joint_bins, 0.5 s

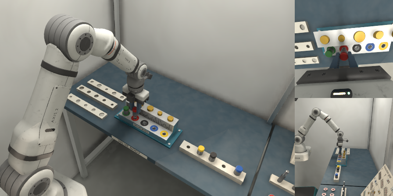R joints 9 30 107 0 42 0, 567 -81 99, 1 0 -100, -16 -99 0, 25. Torso joints 523. Base. Camera -104 -415 850, 68 28 -67, 42 -90 5

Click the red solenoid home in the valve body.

128 130 128 128 126 128 0 128 128 128 128
